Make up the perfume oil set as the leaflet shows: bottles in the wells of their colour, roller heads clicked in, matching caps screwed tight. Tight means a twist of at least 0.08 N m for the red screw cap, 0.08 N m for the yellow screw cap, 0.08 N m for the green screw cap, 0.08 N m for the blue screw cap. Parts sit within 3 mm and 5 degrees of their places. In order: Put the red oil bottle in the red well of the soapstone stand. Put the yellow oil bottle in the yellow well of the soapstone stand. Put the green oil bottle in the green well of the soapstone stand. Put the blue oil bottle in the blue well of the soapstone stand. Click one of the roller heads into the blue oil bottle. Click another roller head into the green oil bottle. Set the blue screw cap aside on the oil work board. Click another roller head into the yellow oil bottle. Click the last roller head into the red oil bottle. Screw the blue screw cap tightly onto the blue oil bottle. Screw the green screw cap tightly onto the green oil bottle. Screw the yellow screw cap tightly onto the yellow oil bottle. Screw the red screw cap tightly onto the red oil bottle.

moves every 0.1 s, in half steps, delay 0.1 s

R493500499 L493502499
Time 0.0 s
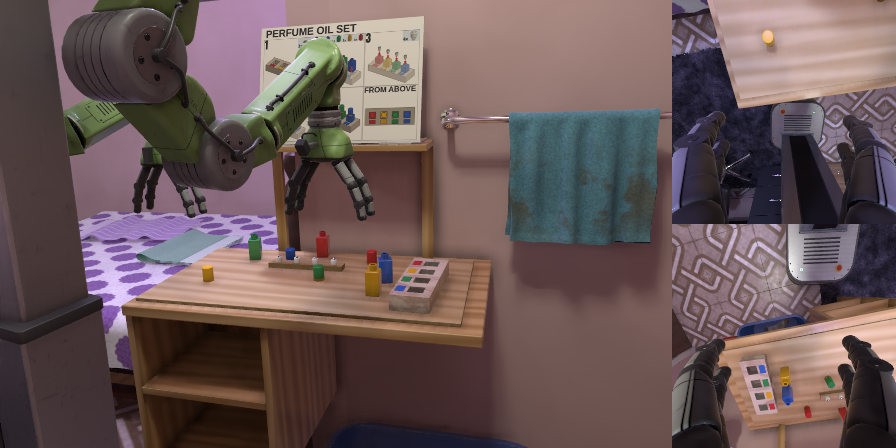C514 R498555504502600503411501546126t518426647i518574647m482574647r482426647e450520445 L411558543501600502590500456126t518574647i518426647m482426647r482574647e359519485

B502498496
R496502505 B506492485
B511484470
B516477456
B520470444
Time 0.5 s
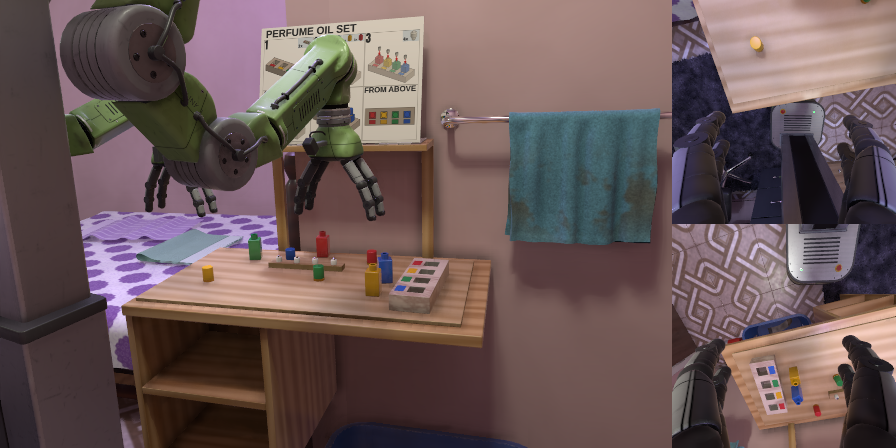C514 R505555499503600502414501551126t518426647i518574647m482574647r482426647e454520444 L421558543501600501587500451126t518574647i518426647m482426647r482574647e365519488

B523464434
B526460427
B527460424
L495496488 B527460424
B525461427
